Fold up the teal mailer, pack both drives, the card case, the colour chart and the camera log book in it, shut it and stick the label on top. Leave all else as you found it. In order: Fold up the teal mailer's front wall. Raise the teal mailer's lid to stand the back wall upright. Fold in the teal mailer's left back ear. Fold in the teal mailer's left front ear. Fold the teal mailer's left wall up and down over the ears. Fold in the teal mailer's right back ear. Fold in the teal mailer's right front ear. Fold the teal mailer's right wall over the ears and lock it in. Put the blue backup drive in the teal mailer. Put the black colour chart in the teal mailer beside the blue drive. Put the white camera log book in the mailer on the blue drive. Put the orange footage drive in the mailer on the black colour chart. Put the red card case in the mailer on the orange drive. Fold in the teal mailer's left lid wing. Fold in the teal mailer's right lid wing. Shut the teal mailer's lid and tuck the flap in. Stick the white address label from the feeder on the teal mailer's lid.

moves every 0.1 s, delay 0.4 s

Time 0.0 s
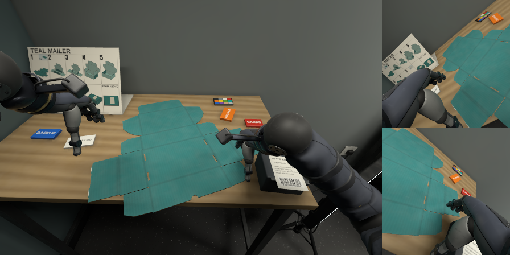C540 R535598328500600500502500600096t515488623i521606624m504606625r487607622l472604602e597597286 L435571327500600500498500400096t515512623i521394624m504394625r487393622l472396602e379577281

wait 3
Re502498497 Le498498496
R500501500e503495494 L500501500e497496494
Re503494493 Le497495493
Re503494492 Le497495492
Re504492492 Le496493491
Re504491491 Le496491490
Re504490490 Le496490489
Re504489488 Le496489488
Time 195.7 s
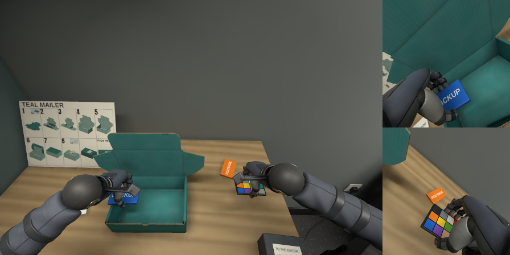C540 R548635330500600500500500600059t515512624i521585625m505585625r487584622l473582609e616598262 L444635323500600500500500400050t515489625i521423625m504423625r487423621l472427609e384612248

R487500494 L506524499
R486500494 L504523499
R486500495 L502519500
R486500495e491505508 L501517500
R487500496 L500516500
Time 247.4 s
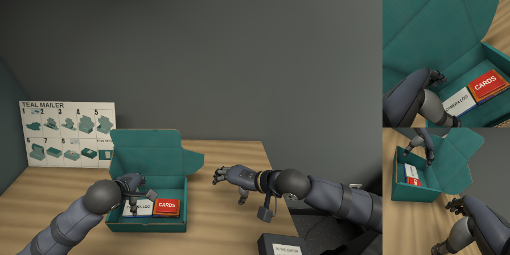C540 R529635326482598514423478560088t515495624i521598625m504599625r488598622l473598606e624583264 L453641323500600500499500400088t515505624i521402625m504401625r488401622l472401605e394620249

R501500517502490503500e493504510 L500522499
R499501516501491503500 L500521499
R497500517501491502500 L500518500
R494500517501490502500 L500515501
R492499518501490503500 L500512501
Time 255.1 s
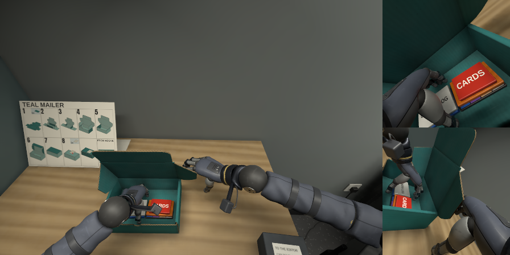C540 R502635337466591522423460550086t515495624i521594626m504599625r488598622l473598606e606599276 L452660325500600501499501400086t511504624i521405626m504401625r488401622l472401605e395622243

R510501514500489499500 Lt504493501i500502500m500501501
R506500511500490499500 Lt504491501i500504500
R505501509499491500500 Li500503500
R504501507499492500500 Lt504494501i499500500
R503501506500493499500 Lt504496501i500499500m500501501
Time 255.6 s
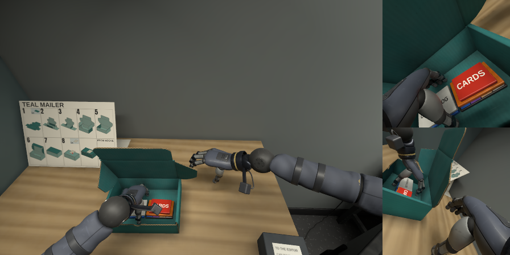C540 R509635344464592515415461535088t515495624i521598625m504599625r488598622l473598606e609584284 L453660325500600501499501400086t511504624i521403626m504401625r488401622l472401605e395622243

R502501506500494499500 Lt504497501i500498500
R501501505499495499500 Lt504498501
R500502504499496499500 Li500498500m500500501
R500501503 Lt504499501
R500501502500499500500
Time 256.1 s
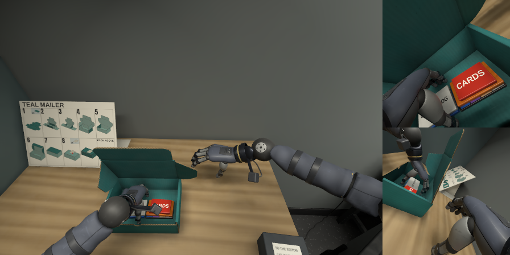C540 R512635348463593509410462522088t515495624i521598625m504599625r488598622l473598606e606588285 L453660325500600501499501400085t511504624i521405626m504401625r488401622l472401605e395622243

Lt504498501
R499501502 Lt504495501i500501500m500500501
Lt504492501i500503500m500501501
L500511497t504491501i500503500
L500509498t504493501
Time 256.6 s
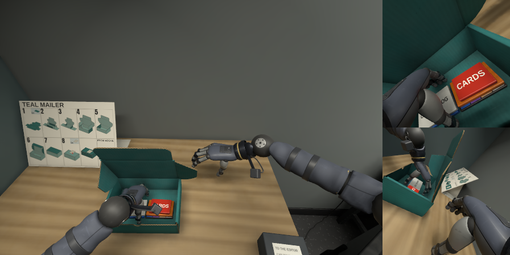C540 R512635348463593507409463517088t515495624i521598625m504599625r488598622l473598606e604588286 L453660325500600501499501400087t511504624i521403626m504401625r488401622l472401605e395622243

L500505498t504495501i500499500
L500499498t504497501m500501501
L501493499t504499501
L501486499t502502500i500499500
L501480498t501505499i500497499
L500477496t500504499
